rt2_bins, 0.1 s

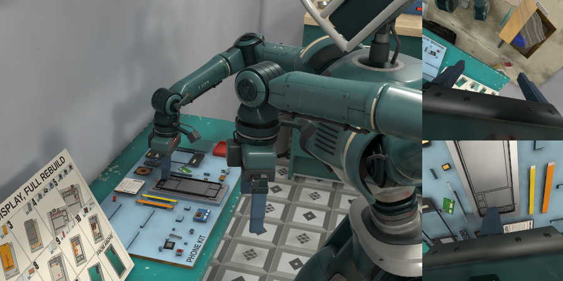R 439 -325 825, 0 0 -100, 33 94 0, 0. L 307 282 1098, 0 0 -100, 0 100 0, 110. Base. Camera 456 1147 1625, -8 -90 -43, -100 7 4

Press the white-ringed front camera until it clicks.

0 128 128 127 128 128 128 254 128 128 128 128 128 128 0 128 128 128
